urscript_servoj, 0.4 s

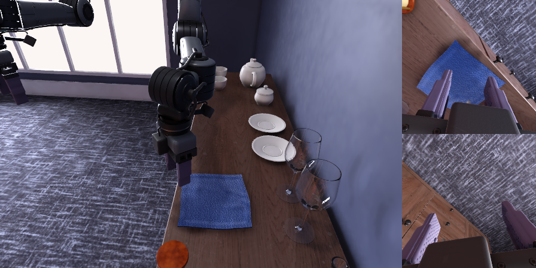R joints 26 -13 -21 73 -8 -102 32, 534 0 1042, 0 0 -100, 0 -100 0, 94. L joints 11 6 43 81 -40 -95 -25, 410 501 944, 0 0 -100, -37 -93 0, 50. Torso joints 643. Base. Camera 700 785 1327, -66 -50 -56, -61 79 1
servoj([0.4613, -0.2291, -0.3694, 1.2706, -0.1344, -1.7825, 0.5625]) # right
rq_move(0) # right
servoj([0.1888, 0.1034, 0.7503, 1.4211, -0.6930, -1.6527, -0.4445]) # left
rq_move(120) # left
set_torso([0.643])
set_base([0.000, 0.000, 0.0000])

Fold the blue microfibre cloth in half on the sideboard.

servoj([0.1956, 0.2799, 0.7551, 1.1719, -0.7943, -1.4776, -0.6655]) # left
rq_move(154) # left
set_base([0.000, 0.000, 0.0003])
